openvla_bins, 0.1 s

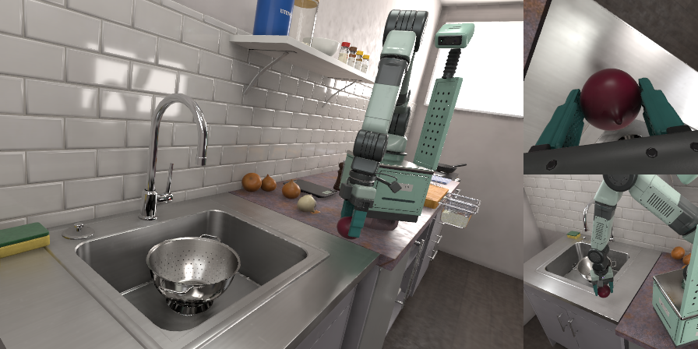R 237 141 841, -18 96 21, 8 23 -97, 62. Camera 547, 16 -96 -23

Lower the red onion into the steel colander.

109 126 126 127 127 130 155
